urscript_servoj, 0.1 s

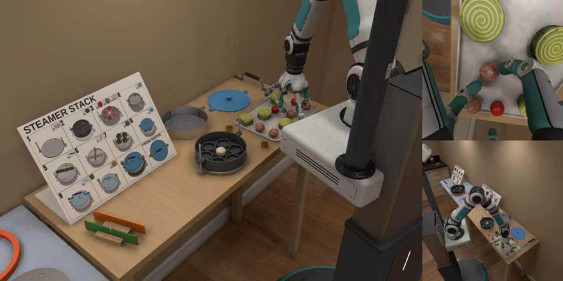R joints 17 32 122 0 26 8, 473 -122 922, 0 0 -100, 91 -42 0, 158, tips 0 -119 127, 26 -8 147, 67 93 131, -68 93 131, -25 -8 147. Torso joints 774. Base. Camera -522 874 1763, 68 -44 -58, -55 -83 -2
servoj([0.2906, 0.5522, 2.1373, 0.0063, 0.4526, 0.1395])
rq_move(0)
set_thumb([0.000, -0.119, 0.127])
set_index([0.026, -0.008, 0.147])
set_middle([0.067, 0.093, 0.131])
set_ring([-0.068, 0.093, 0.131])
set_little([-0.025, -0.008, 0.147])
set_torso([0.774])
set_base([0.000, 0.000, 0.0000])

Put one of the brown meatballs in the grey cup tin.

servoj([0.2915, 0.5775, 2.1318, 0.0069, 0.4317, 0.1380])
set_index([0.026, -0.008, 0.146])
set_middle([0.069, 0.094, 0.129])
set_ring([-0.069, 0.094, 0.130])
set_little([-0.026, -0.008, 0.146])
set_base([0.000, 0.000, 0.0001])
